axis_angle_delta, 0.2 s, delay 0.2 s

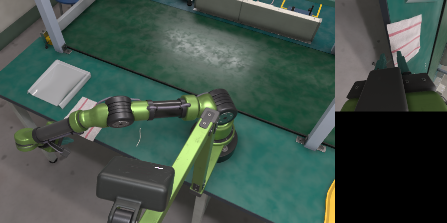R 475 213 769, 0 -63 -78, 0 -78 63, 32. Camera -121 571 1716, 28 -52 -81, -89 -45 -1

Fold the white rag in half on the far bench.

position: -0.1 -0.8 -0.8; rotation: -1.00 -0.02 0.10 12.9
